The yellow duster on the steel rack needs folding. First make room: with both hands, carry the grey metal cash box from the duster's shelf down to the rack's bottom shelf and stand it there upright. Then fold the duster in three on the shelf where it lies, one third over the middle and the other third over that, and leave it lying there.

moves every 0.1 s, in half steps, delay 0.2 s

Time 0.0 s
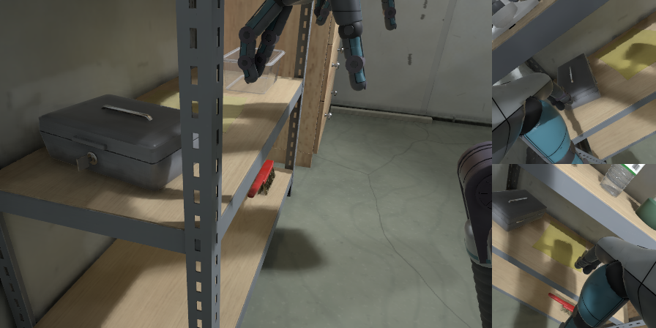C527 R560521462501600500404501527119t521486652i530630654m506630655e699462453 L522531378500600499596500473119t521513652i530370654m506370654e629499293

hold
Lt508495502i500496498m500499500
Lt545468501i502482492m500489498
Lt571431484i504471484m500472494
Lt563401459i506465476m500458485
Lt515394442i506471475m501456475
Lt481421452i504479480m501470478
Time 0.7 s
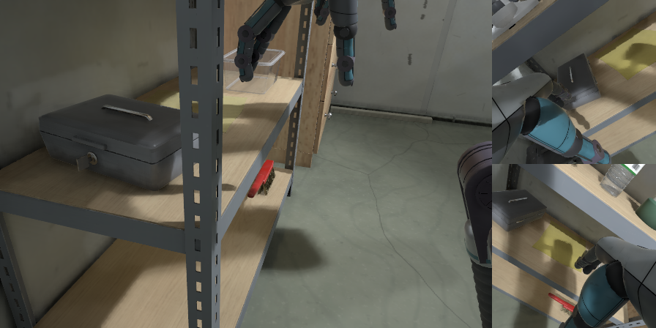C527 R560522462501600500404501527119t521486652i530630654m506630655e699462453 L522532378500600499596500473109t566484653i532353646m506357653e629499293

Lt473458473
Lm500495495
Lt493497500m500498498
Rt509505502i500504498m500501500 Lt497499501
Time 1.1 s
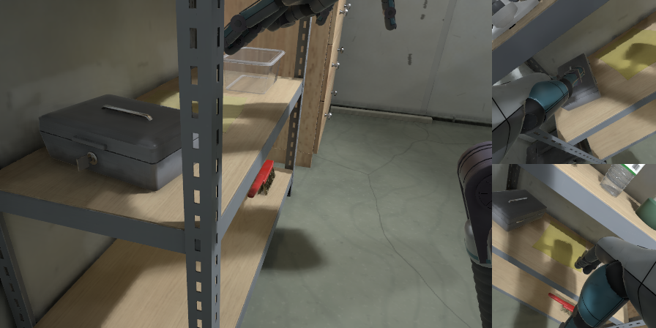C527 R560521462501600500404501527119t521486652i530630654m506630655e699462453 L522531378500600499596500473035t580375592i537328626m507312628e629499293

Rt546532501i502518492m500511498
Rt571569484i504529484m500528494
Rt562599459i506535476m500542485
Rt514606442i506529475m501544475
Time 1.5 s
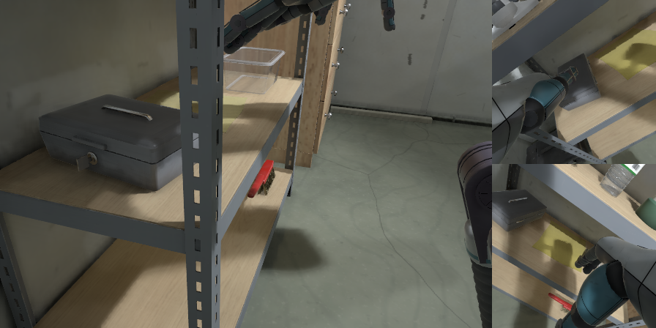C527 R560522462501600500404501527116t551503655i531641649m506637654e699462453 L522532378500600499596500473033t573372591i537327625m507311626e629499293

Rt481578453i504521480m501530479
Rt474543472m501515487
Rt484514492m500505495
Rt492503500
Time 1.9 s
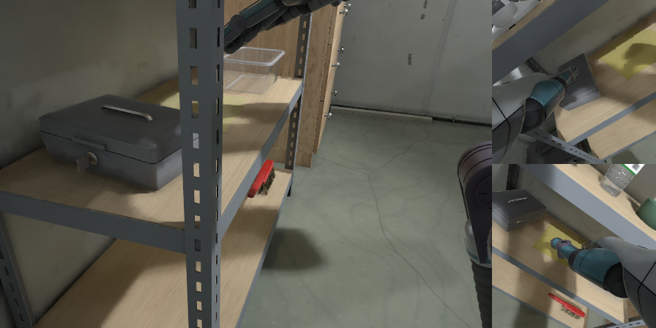C527 R560521462501600500404501527038t584621595i537672626m506687629e699462453 L522532378500600499596500473033t573372591i537327625m507311626e629499293

Rt499500501 L499502502
Rt498500500 L493506505499504502500
Rt499500500 L485514513500508504500e469508481
L475524519501514507500e448512466
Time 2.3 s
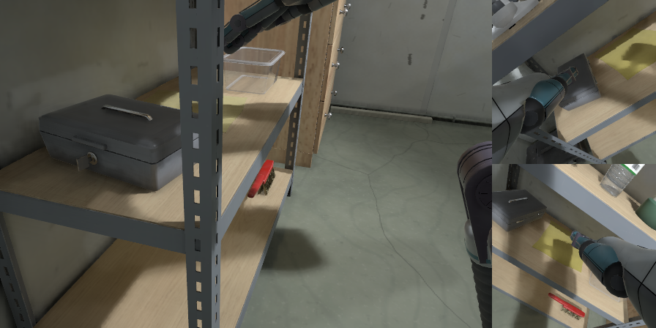C527 R560521462501600500404501527033t574628592i537673625m506689626e699462453 L522532378500600499596500473033t573372591i537327625m507311626e628500293

L467536522500518509500e429512454
L456546521500520509500e414512448
L447552517499522511500e402508441
L441558507499522511500e394502435
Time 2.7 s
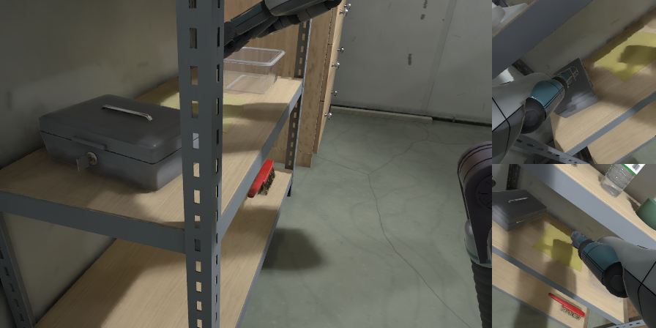C527 R560521462501600500404501527033t572628592i537673625m506689626e699462453 L516537382494600498593505463033t573372591i537327625m507311626e615502285

L439558497500522509500e393496433
L436558485498520508500e397490437
L438552477497516507500e405486443
L442544472497512505500e418482449
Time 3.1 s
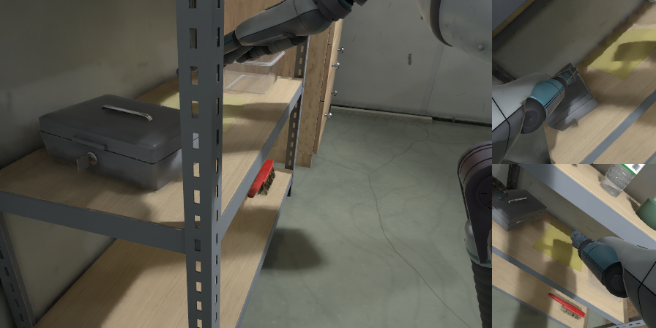C527 R560522462501600500404501527033t572628592i537673625m506689626e699462453 L503549383487599498585510449033t573372591i537327625m507311626e593502273

L450534474498508504500e435482460
L463524480499506502500e456486472
L481512489e477492484
L494504495
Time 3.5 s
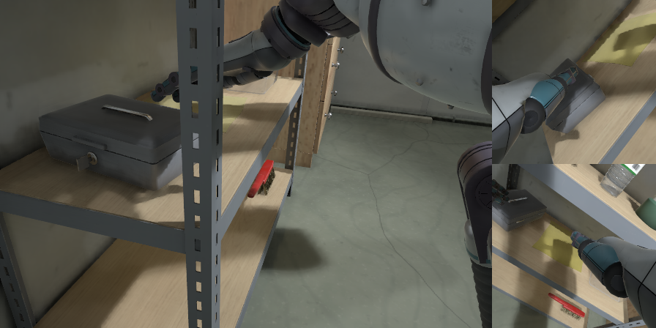C527 R560521462501600500404501527033t572628592i537673625m506689626e699462453 L492557377483598496581511442033t573372591i537327625m507311626e580499265

hold
hold
R498502499496500498500 L500510500
R495504497492502498500 L500522500
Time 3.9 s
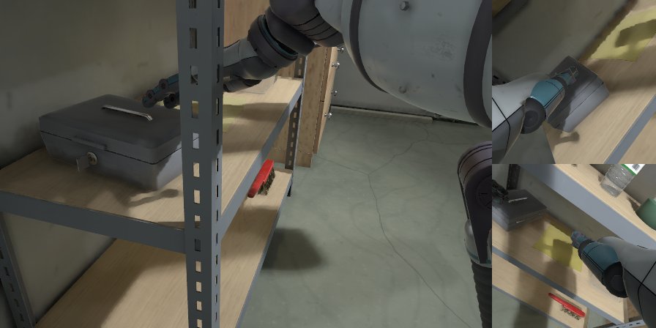C527 R560522462501600500404501527033t572628592i537673625m506689626e699462453 L490558376483598496580511441033t573372591i537327625m507311626e578498264

R491508496486502498500 L500538500
R488510492480502495500 L502546501
R488510492477502493500 L502554501
R486510491476504495500 L504554502
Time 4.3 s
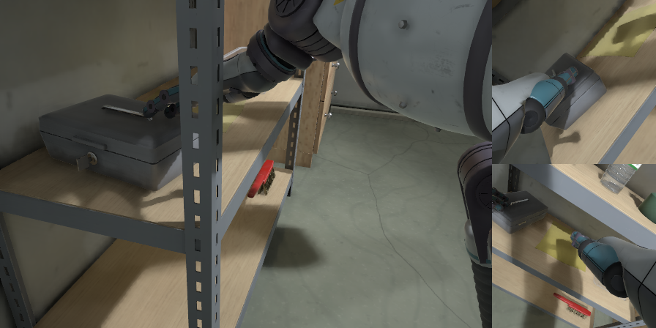C527 R559523460502600493404504527033t572628592i537673625m506689626e697463455 L490564376483598496580511441033t573372591i537327625m507311626e579499265

R488512492478504496500 L513554504497498496500i503499498
R487510494480502495500 L527550509495496493500i504500500
R487510496480502495500 L543540516492492489500i505503503m502504505
R487510494482504496500 L557530521488492488500i506504504m503505507e527512535
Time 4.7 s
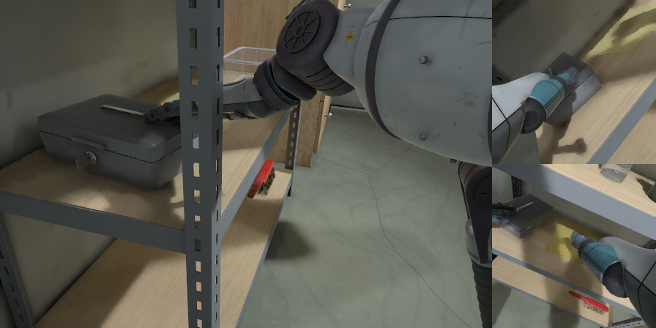C527 R557525458506597477405512528033t572628592i537673625m506689626e693463461 L491570377478598501580519443040t573372591i533318613m504305618e584500267

R492510494484504497500 L562524523486492487500i506506507m504507510e526512535
R490508493484502497500 L559524520486494487500i507507508m504509512
R489508495482502496500 L558522522486492487500i507508509m504509512
R488508497482502496500 L558522522486492487500i508508509m504510513
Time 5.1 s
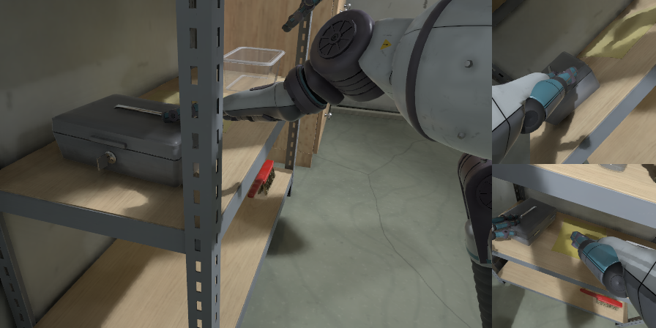C527 R555526456508594466406519528033t572628592i537673625m506689626e689465464 L500571382478597501584520450042t573372591i533316610m504302615e595502272

R488508497484502497500 L558524522486492487500i509508508m504511514
R489510495484502497500 L558524522487494485500i509508508m503513516e508504529
R490510493484502497500 L558524522487494485500i509508508m502514517e505504527
R489510495485504495500 L556522522487492485500i507511512m502515518e513504533
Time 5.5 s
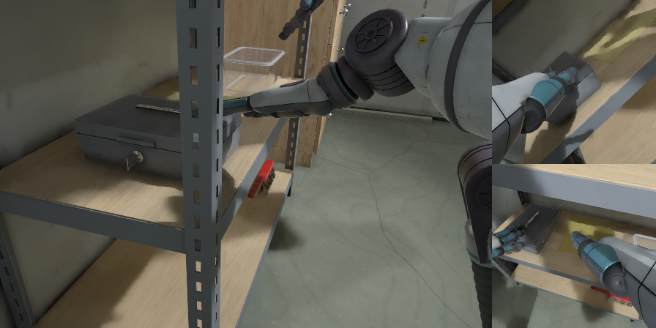C527 R553528454511588455407525527033t572628592i537673625m506689626e686466467 L511572387477597499587520456042t573372591i537316610m507303616e606502279

R489510495483504494500 L558522523489492486500i505513514m501517519
R491510496482502496500 L559522524490492484500i505514515m501518521
R489510495482502496500 L557520521488492483500i504512514m500519521
R488512492482504496500 L554514517488494483500i504512513m500521522
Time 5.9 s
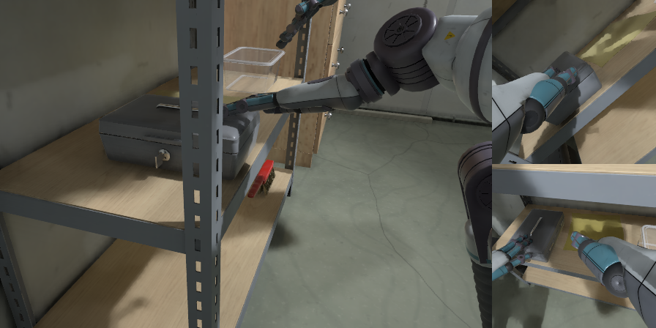C527 R551530452513582444409532525033t572628592i537673625m506689626e682467468 L521571392477597498590521462040t573372591i539318612m508305618e613502284

R485514490476504495500 L544492510488496483500i504511513m500522522
R483516490470504494500 L531468504i504511512m499523522e509500513
R483520490469504491500 L519448498493498481500i503505506e501500503
R484520488470504492500 L509438491500498482500i501503504m499515513
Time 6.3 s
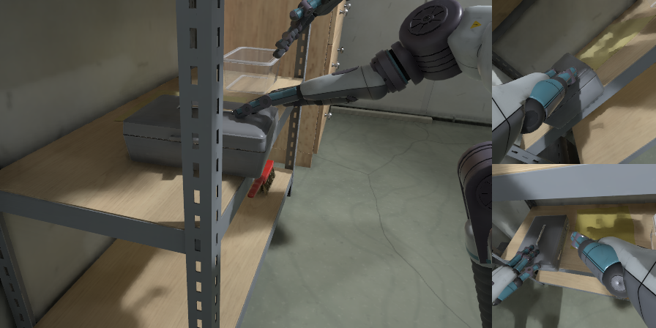C527 R548532449514570430411540521033t572628592i537673625m506689626e677471469 L531567396479598495592518466030t573372591i542328624m508316631e622501290

R486514487474504494500 L505446485510498478500i496495496m499509506
R492512489480504495500 L503460479520496476500i495495495m499493494
R492510494484504497500 L502474477526494475500i496494494m500486488
R492510494487502496500 L501480476527494475500t501501501m500484487
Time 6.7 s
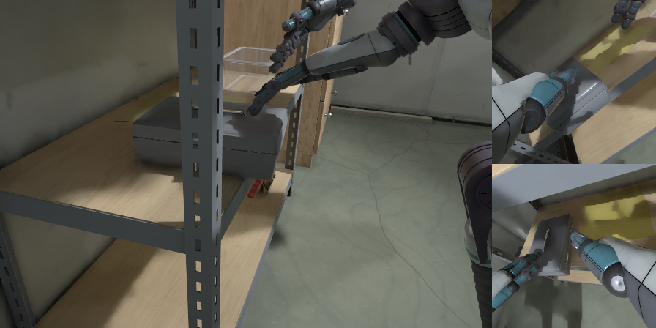C527 R546535446515555418413547515033t572628592i537673625m506689626e671475468 L533556394491600502594509468024t573372592i540326623m506329642e623500286

R492510494487502496500 L501482474530494475500m500488489
R492508494488502497500 L501484474530494475500
R495510493487502498500 L501484474530494475500m500497496e482488440
R495508493486502498500 L503484475530494475500t499499499e481488438
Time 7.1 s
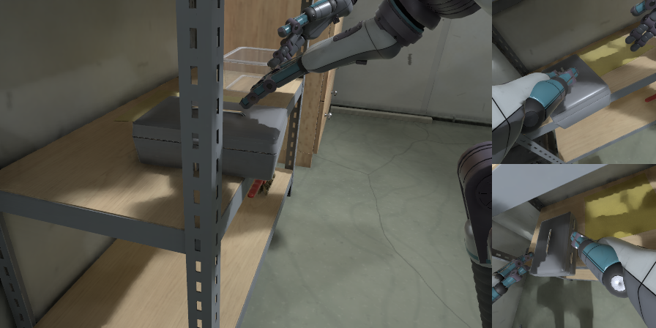C527 R544536445516547413415551512033t572628592i537673625m506689626e669477468 L534552390506598520596500473035t574373592i538323619m506312628e623499279

R494510495487502496500 L503486475530494475500e483484439
R492508494487502496500 L503488475530492475500e485482439
R492508494486502498500 L503486475532492475500e481480438
R495510493486502498500 L504488473532494475500e480480435
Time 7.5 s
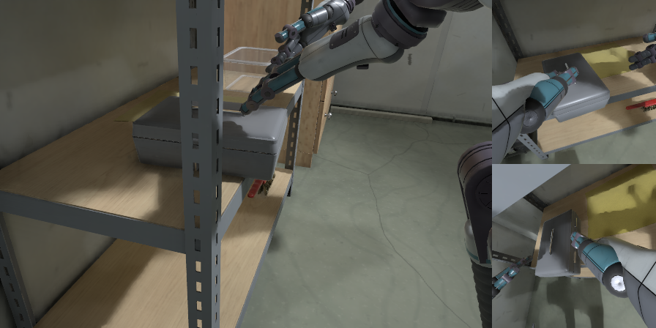C527 R543537444515538409416554508033t572628592i537673625m506689626e666479466 L536549386521589540596489476035t574372592i538323619m506310626e620496267

R495510493487502496500 L503488475532494475500e478478436
R493510492487502496500 L505488476530494475500
R492510494487502496500 L505488476530494475500
R494508495488502497500 L505488476532494475500
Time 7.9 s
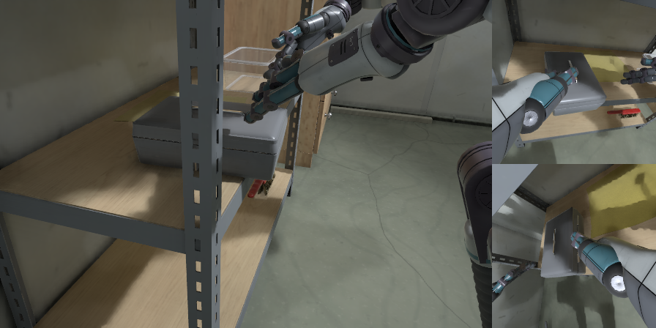C527 R541539442515527405418557503033t572628592i537673625m506689626e662483464 L537545382534571562594476476035t574372592i538323619m506310625e615491251

R494508495488502497500 L507490477532494475500
R493510492486502498500 L507490477532494475500
R493510492486502498500 L506488478531494473500
R493510492487502496500 L506488478531494473500
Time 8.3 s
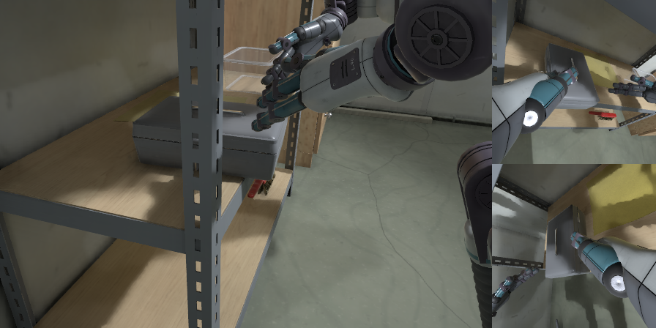C527 R540540440514517403419559499033t572628592i537673625m506689626e659485462 L539541378541549577590466474035t574372592i538323619m506310625e608484238

R494508495488502497500 L507490481529494476500
R496508494488502497500 L507494481526494479500e441466456
R496506494490502497500 L504492482523496480500e472480475
R495508493490502497500 L506492483524496478500e517496497
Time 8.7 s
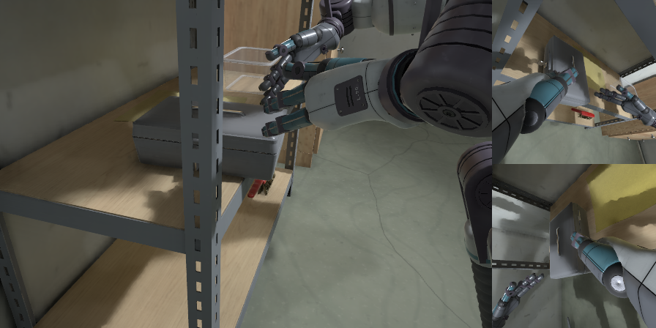C527 R539542439513508401421561495033t572628592i537673625m506689626e656487460 L540538374543526586585457470035t574372592i538323619m506310625e596477227

R494508495490502497500 L505492485526494479500e556510518
R495506496490502497500 L506492487521494484500
L504494491517496488500
R499502497496500498500 L502496496
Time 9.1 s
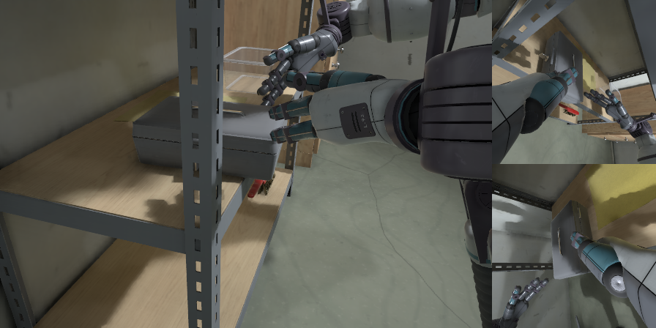C527 R538543438512502401422562492033t572628592i537673625m506689626e654489459 L541536371543508590581452466035t574372592i538323619m506310625e600477227

hold
hold
hold
R489506499 L493514501
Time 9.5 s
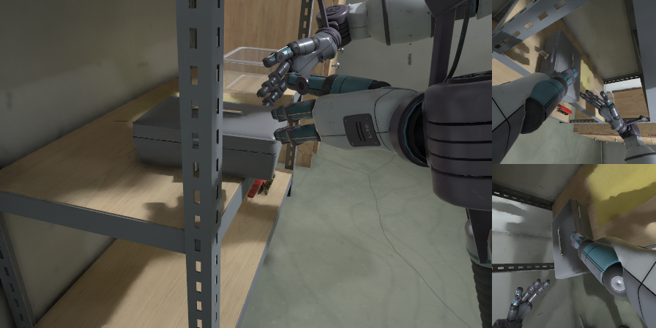C527 R537543437512499401422562490033t572628592i537673625m506689626e653489458 L541535370542501591579451464035t574372592i538323619m506310625e606478230

R477512498 L485530504
R459518493 L471554508
R444522491502500501500 L463570511
R435526491 L455574514
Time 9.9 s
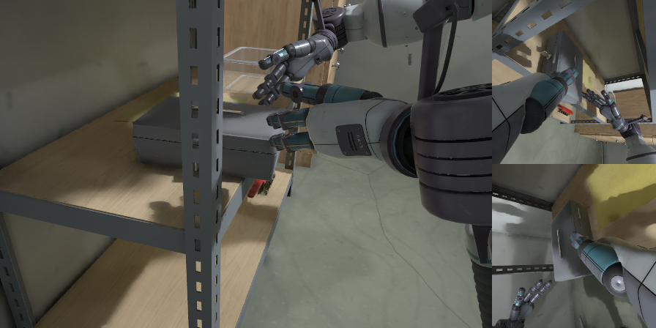C527 R534544437511499401422562490033t572628592i537673625m506689626e650490458 L539539371542501591579451464035t574372592i538323619m506310625e606480232

R433524496 L448562515
R434522499 L441544516
R437518503 L440528518e449522528
R448512497 L454516522e454516522
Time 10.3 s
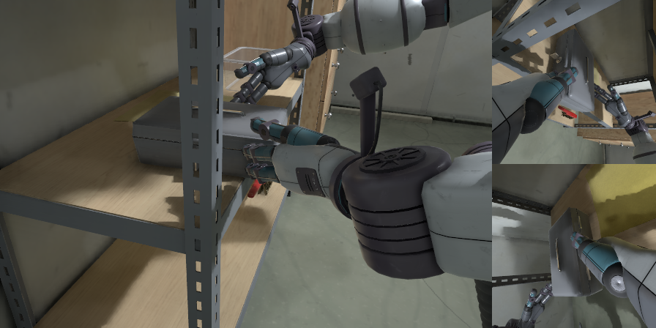C527 R520550435512499401422562490033t572628592i537673625m506689626e634494457 L528553374542500591579451464035t574372592i538323619m506310625e601490246

R461508488 L470508525e469512518
R480502477 L493502528498500499500e486510515
R493496472 L505496527
R502492472 L513494524
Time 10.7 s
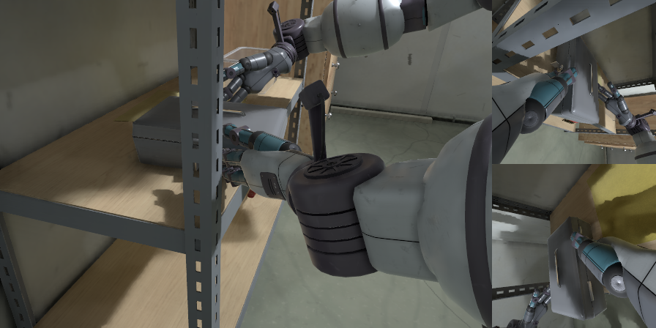C527 R511552434512499401422562490033t572628592i537673625m506689626e626495456 L521555378542501591579451464035t574372592i538323619m506310625e595493250

R506492470i501502497 L516492528
R508490466497498501500i501502498m500499500 L519490529502504501500m500502502
R507490463i501500499m500498502 L518490531m501503504
R508492466m501495505 L514490527i502502503
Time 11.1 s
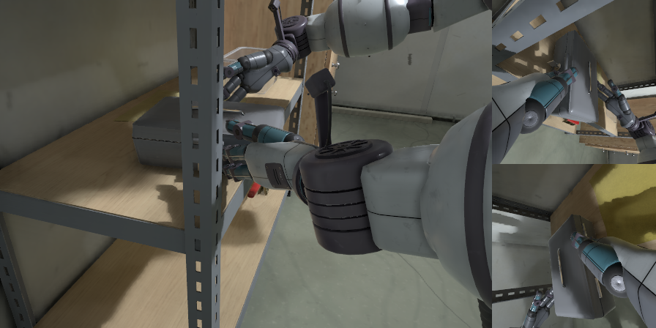C527 R511551429508502400422562495039t572628592i537681616m506694621e631496454 L523555382539503592580450467037t574372592i536321617m505308623e596493250

R507494468i502497503m501492510 L508492524i503503503m503503504
Ri502496505m502490513 Li504503504m504504505
Ri501495506m502489514 L505494518i505504504
Ri501494506m501487516 Li506504504m505504505
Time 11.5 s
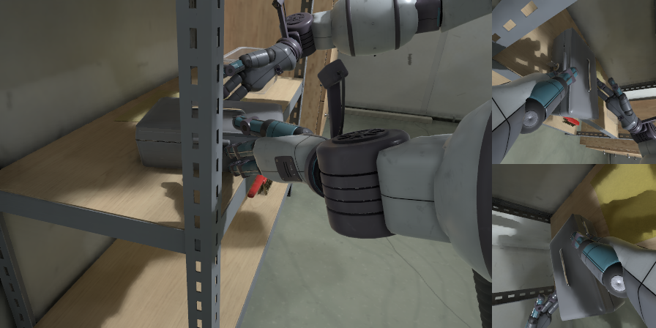C527 R511550427505504400421562498042t572628592i538684611m505697615e633497452 L524554384537504593581449470037t574372592i534321617m504309623e596493250

Rm501486517 Li507504504m505505505
Rm502485518 Li507503504m506504505
Ri500491510m502484520 Li507504505
Ri500488512m502482521 L501492516i508503504
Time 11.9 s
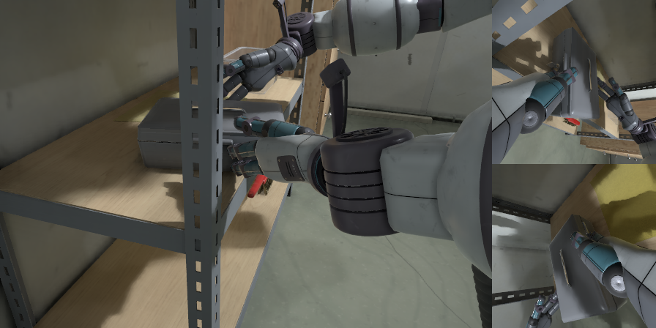C527 R511550427505504400421562499042t572628592i539683611m506697615e634497452 L525554385537504593580448470035t574372592i535323619m504310625e596493250

R506496474i500490512m502481522 L504492520i508503503m506503504
R507494468i499491511m502481521 L506488525m506502502
R509490458i499491511m502481521 L508484530
R513484455i498490512m502479522 L509478533i509503503m506502501
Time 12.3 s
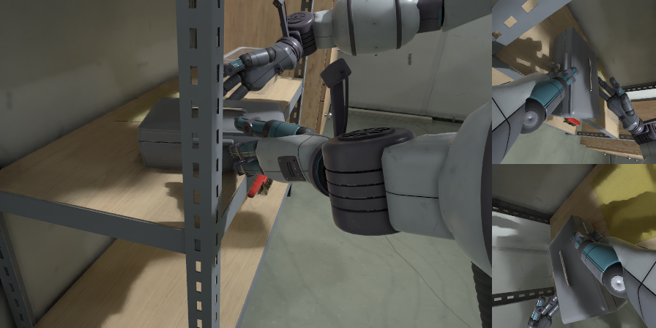C527 R511550427504505400421562499040t572628592i539681613m506696617e634497452 L525555385536504593580448471035t574372592i536323620m505310626e596493250

R515476456i498489513m502476526 L508468530m506503502
R516472459i498488515m502474528 L508462529i511504504m506504504
R516474463i497485517 L503464526i512505505
R515480465m503473529 L504472524i513506506m506505505
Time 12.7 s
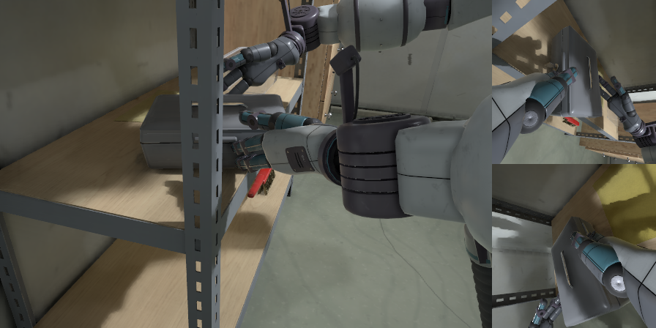C527 R511545425502507400421561503042t572628592i540682613m505698615e638496451 L527551386534504594580447473036t574372592i534321617m505310625e596491247

Ri496487515m503472529 Li513506507m507504505
Ri496487514m504473527 Li514507507
R513500464i495489512m504472528 L499490526i515507507
Ri495488514m504471528 Li515507507
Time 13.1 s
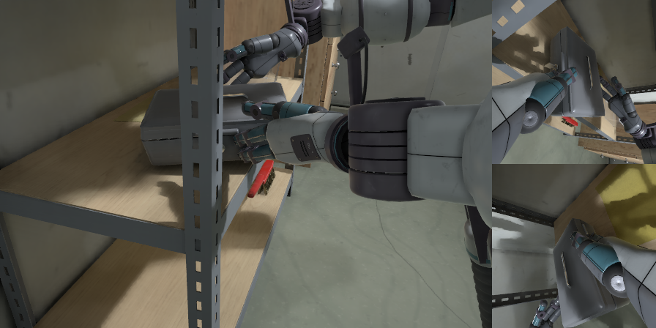C527 R511543425502507400421561503040t572628592i540680616m505696617e639496452 L527548386533504594580446474036t574372592i534321617m506311626e595490245

Ri495488513m504470529 Li516507507m507503503
R519500460i494486514m504468530 L505488522i517508508
R528498456482480496500i494487513m504467530 L512486517512526508500t499500500m506502502
R545498448480482495500i494486514m504466530 L522484509512528508500i517508508
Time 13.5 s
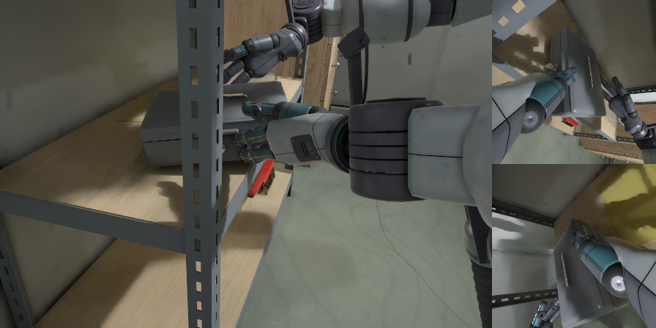C527 R511543425501508400420560504039t572628592i540679617m505695618e639496452 L527548386533504594580446474035t573372592i534321618m506311627e595490245

R557496441479482497500i493487514m505465530 L532482502510530507500i517508507e494504508
R567496435478482496500m505465530 L541482498509532509500i517508506e495502502
R566492432478482496500i493487513m505465530 L544482497511534510500i517509507m504501501e498502504
R567494430478484496500i493488512m506465530 L543484494512534508500i517509508
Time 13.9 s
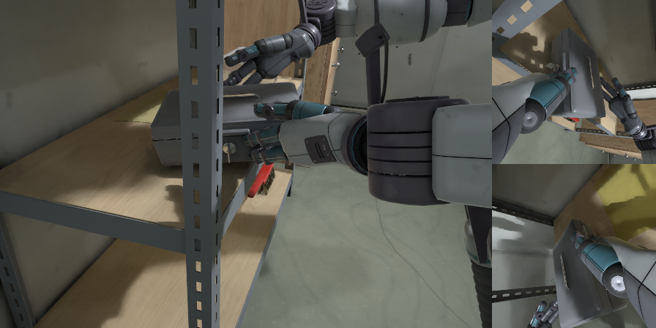C527 R519542422497507400420560506037t572628592i539677620m505693621e650495448 L534547381536505593579445472035t572372592i536322618m508311627e597486239

R568494428478484496500i493489511m506464530 L542482491512534508500
R568498424475484497500i492489511m506464530 L545486486512536508500i517510509
R567496421475482497500i492489510m506464530 L545486484514538507500m503501501
R568496419477482498500 L546488482514538507500i517511510m502501501
